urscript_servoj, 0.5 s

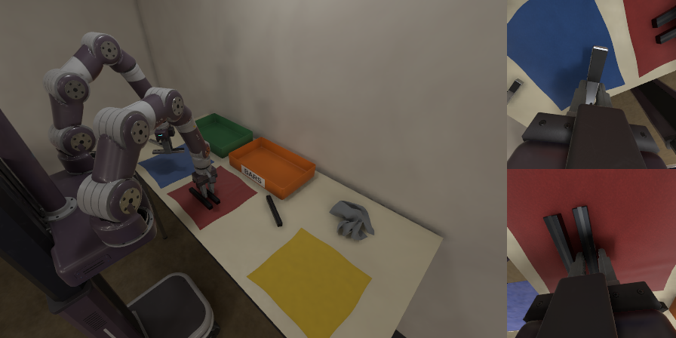R joints -29 39 41 79 -1 21 -61, 404 2 20, 0 -1 -100, 100 1 0, 27. L joints 13 20 29 110 0 21 -53, 380 265 133, 0 0 -100, -63 -77 0, 21. Torso joints 806. Base. Camera 41 -716 760, 52 59 -62, 73 -68 -3
servoj([-0.5089, 0.6863, 0.7138, 1.3753, -0.0108, 0.3680, -1.0634]) # right
rq_move(181) # right
servoj([0.2335, 0.3437, 0.5078, 1.9156, 0.0037, 0.3746, -0.9244]) # left
rq_move(198) # left
set_torso([0.806])
set_base([0.000, 0.000, 0.0000])

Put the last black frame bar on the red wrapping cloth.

servoj([-0.4991, 0.5857, 0.6974, 1.4384, -0.0104, 0.4209, -1.0564]) # right
rq_move(168) # right
servoj([0.2333, 0.3431, 0.5073, 1.9156, 0.0036, 0.3757, -0.9242]) # left
rq_move(223) # left
set_base([0.000, 0.000, 0.0002])
